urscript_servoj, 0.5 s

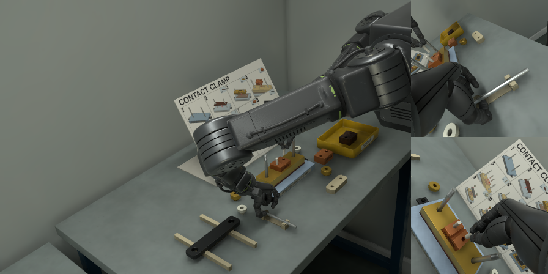R joints 71 31 -110 114 19 -64 88, 455 -23 117, 6 2 -100, 94 34 6, 0, tips 12 31 105, 20 41 105, 6 45 106, -9 34 52, -18 33 47. L joints 69 50 -117 93 125 -34 -76, 372 175 25, -17 0 -98, 1 100 0, 15, tips 14 -20 91, 14 -59 91, 5 -36 62, -8 -34 56, -18 -33 50. Torso joints 872. Base. Camera -260 971 832, 64 -60 -48, -72 -68 -11
servoj([1.2467, 0.5369, -1.9119, 1.9868, 0.3250, -1.1108, 1.5383]) # right
rq_move(255) # right
set_thumb([0.012, 0.031, 0.105]) # right
set_index([0.020, 0.041, 0.105]) # right
set_middle([0.006, 0.045, 0.106]) # right
set_ring([-0.009, 0.034, 0.052]) # right
set_little([-0.018, 0.033, 0.047]) # right
servoj([1.1962, 0.8657, -2.0476, 1.6176, 2.1742, -0.5970, -1.3295]) # left
rq_move(206) # left
set_thumb([0.014, -0.020, 0.091]) # left
set_index([0.014, -0.059, 0.091]) # left
set_middle([0.005, -0.036, 0.062]) # left
set_ring([-0.008, -0.034, 0.056]) # left
set_little([-0.018, -0.033, 0.050]) # left
set_torso([0.872])
set_base([0.000, 0.000, 0.0000])

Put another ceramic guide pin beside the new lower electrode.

servoj([1.2182, 0.5233, -1.9100, 1.9400, 0.2973, -1.0893, 1.5454]) # right
set_thumb([0.013, 0.038, 0.103]) # right
set_middle([0.005, 0.042, 0.104]) # right
set_little([-0.018, 0.033, 0.048]) # right
servoj([1.1952, 0.8655, -2.0466, 1.6164, 2.1756, -0.5979, -1.3307]) # left
rq_move(204) # left
set_middle([0.006, -0.036, 0.063]) # left
set_little([-0.017, -0.033, 0.050]) # left
set_base([0.000, 0.000, 0.0001])
